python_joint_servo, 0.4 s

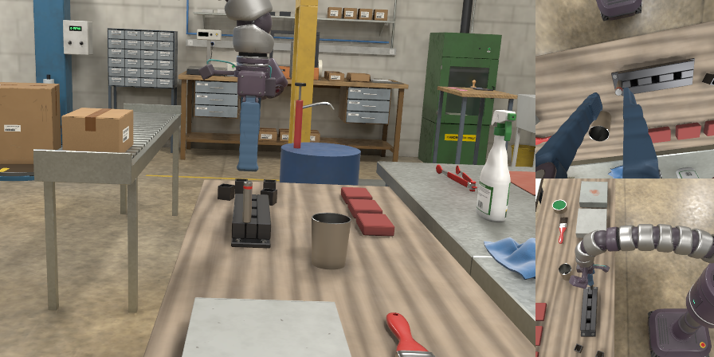R joints 10 23 -4 8 3 26 -3, 708 -50 1068, -1 0 -100, 1 100 0, 49. Torso joints 380. Camera 709 -1291 1314, 3 98 -22, 100 -2 4
arm.servo_j([0.170, 0.405, -0.069, 0.143, 0.050, 0.452, -0.044])
arm.gripper.move(0.049)
torso.move(0.380)

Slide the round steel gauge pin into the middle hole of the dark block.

arm.servo_j([0.171, 0.412, -0.070, 0.145, 0.047, 0.441, -0.043])
